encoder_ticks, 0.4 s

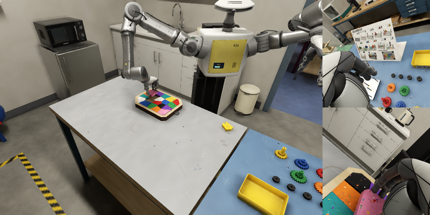R joints 18 124 -74 120 -49 71 18, 151 -487 928, -9 8 -99, -78 61 12, 49, tips 13 17 134, 26 82 135, 7 83 135, -11 46 60. L joints 103 61 -68 118 80 -89 80, 616 118 1240, 0 0 -100, -100 0 0, 104, tips 9 10 133, 25 -112 135, 7 -113 135, -11 -113 131. Torso joints 705. Base. Camera 1199 -511 1543, -81 7 -58, 9 100 0
2254,3461,1201,3408,1492,2856,2252,49,13,17,134,26,82,135,7,83,135,-11,46,60,3215,2745,1279,3395,2963,1035,2961,104,9,10,133,25,-112,135,7,-113,135,-11,-113,131,705,0,0,2048

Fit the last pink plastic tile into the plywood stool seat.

2239,3451,1168,3430,1533,2797,2281,34,14,32,132,25,76,134,7,73,133,-11,46,60,3215,2746,1278,3395,2962,1035,2961,104,9,10,133,25,-112,135,7,-113,135,-11,-113,131,705,0,0,2048
